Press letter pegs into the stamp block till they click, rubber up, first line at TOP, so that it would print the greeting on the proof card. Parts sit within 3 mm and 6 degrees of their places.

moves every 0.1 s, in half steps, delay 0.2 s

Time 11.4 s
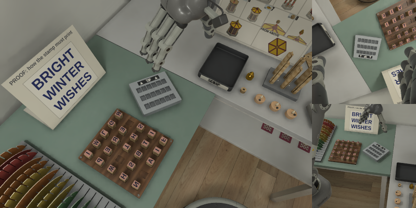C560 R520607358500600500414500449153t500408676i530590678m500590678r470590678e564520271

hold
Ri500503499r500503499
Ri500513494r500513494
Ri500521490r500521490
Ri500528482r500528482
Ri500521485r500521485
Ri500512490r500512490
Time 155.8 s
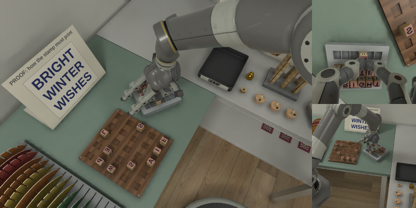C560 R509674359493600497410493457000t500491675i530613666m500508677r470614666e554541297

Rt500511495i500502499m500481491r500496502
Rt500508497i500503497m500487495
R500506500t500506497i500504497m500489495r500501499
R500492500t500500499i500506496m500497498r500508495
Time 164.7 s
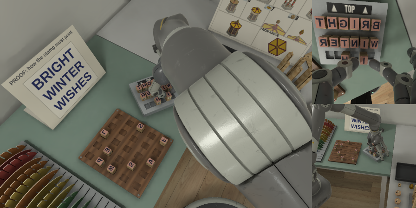C560 R519671363506600503590493543021t500477675i530597675m500521677r470597675e522550277

Rt500504501i500516487m500497501r500516487
Rt500504501i500510492
Rm500495500
Rt500505500m500494500
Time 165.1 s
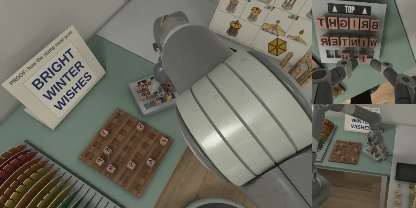C560 R519671363506600503590493543021t500477676i530620661m500521678r470618662e522550277

Rt500506500m500494500
Rt500506500m500495500
Rt500506500m500494500
Rt500506500m500494500
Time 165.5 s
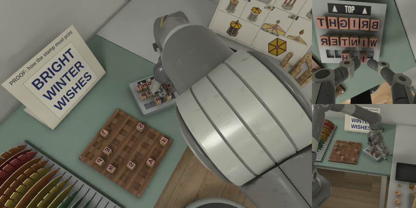C560 R519671363506600503590493543009t500483676i530625657m500515678r470624657e522550277

Rt500506500m500494500
Rt500504499m500495498
R500502500t500512495i500497502m500482492r500497503
R500506500t500521489i500494505m500468482r500495505
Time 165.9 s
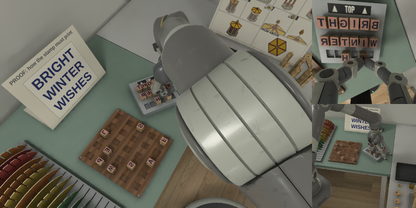C560 R519671363506600503590493543000t500488676i530625657m500509679r470624657e522550277

R500510500t500528484i500492507m500460473r500493506
R500512500i500492506r500492506
R500514500i500492506m500461474r500492506
R500518500t500526485i500492506r500492506
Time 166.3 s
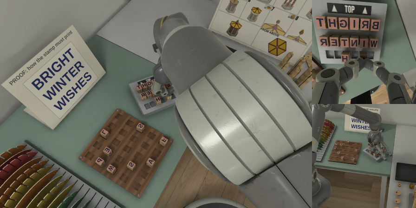C560 R519672363506600503590493543000t500491675i530619662m500507677r470619662e522550278

R500518500i500492505r500492505
Ri500492505r500492505
R500510500i500493504r500492505
Ri500493504r500492505
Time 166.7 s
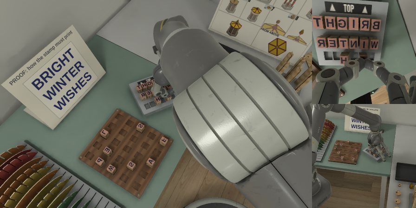C560 R519674363506600503590493543000t500491675i530609669m500507677r470609669e521551278

Ri500493504r500492505
R500502500t500523487i500497502m500465478r500497502
R500490500t500508494i500509494m500484490r500509494
R495480496500506500500t500490500i500520486m500507499r500520486
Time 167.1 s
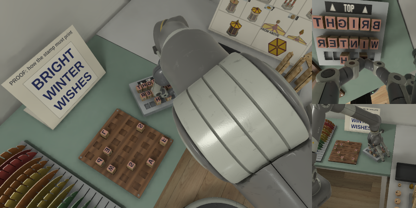C560 R519674363506600503590493543000t500491675i530600674m500507677r470600674e521551278

R490478484500516500500t500484501i500520486m500516501r500520486
R473488465500532500500i500515489r500515489
R454494444500552500500i500509493r500508494
R442498427500564500500r500505496
